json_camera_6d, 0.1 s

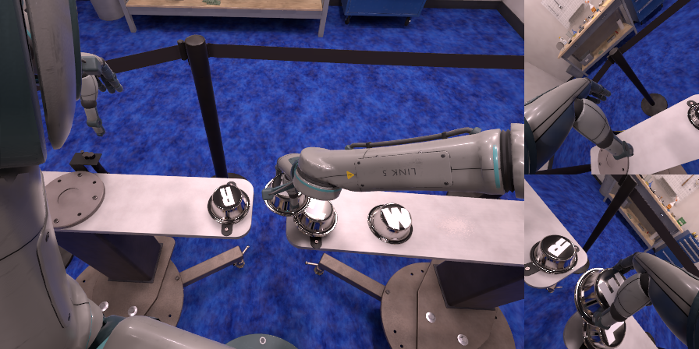R 60 34 672, 2 60 80, -22 -78 59, 82, tips 15 -1 123, 24 96 121, 6 96 123, -8 29 64, -17 31 57. L -288 -127 533, 0 58 82, 4 81 -58, 93, tips 15 10 122, 21 -103 119, 4 -105 123, -13 -106 119, -28 -102 98. Camera 696, 0 -58 -81
{"right": {"position": [0.060, 0.034, 0.672], "rotation": [-0.974, 0.190, -0.120, -0.224, -0.777, 0.588], "gripper": 0.082, "thumb": [0.015, -0.001, 0.123], "index": [0.024, 0.096, 0.121], "middle": [0.006, 0.096, 0.123], "ring": [-0.008, 0.029, 0.064], "little": [-0.017, 0.031, 0.057]}, "left": {"position": [-0.288, -0.127, 0.533], "rotation": [0.999, -0.031, 0.021, 0.038, 0.815, -0.578], "gripper": 0.093, "thumb": [0.015, 0.010, 0.122], "index": [0.021, -0.103, 0.119], "middle": [0.004, -0.105, 0.123], "ring": [-0.013, -0.106, 0.119], "little": [-0.028, -0.102, 0.098]}}

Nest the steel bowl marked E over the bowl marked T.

{"right": {"position": [0.095, 0.039, 0.670], "rotation": [-0.974, 0.191, -0.119, -0.224, -0.775, 0.591], "gripper": 0.067, "thumb": [0.017, 0.032, 0.120], "index": [0.023, 0.081, 0.123], "middle": [0.006, 0.081, 0.123], "ring": [-0.008, 0.029, 0.063], "little": [-0.017, 0.031, 0.057]}, "left": {"position": [-0.288, -0.127, 0.533], "rotation": [0.999, -0.031, 0.022, 0.038, 0.815, -0.578], "gripper": 0.093, "thumb": [0.015, 0.010, 0.122], "index": [0.021, -0.103, 0.119], "middle": [0.004, -0.105, 0.123], "ring": [-0.013, -0.106, 0.119], "little": [-0.028, -0.102, 0.098]}}
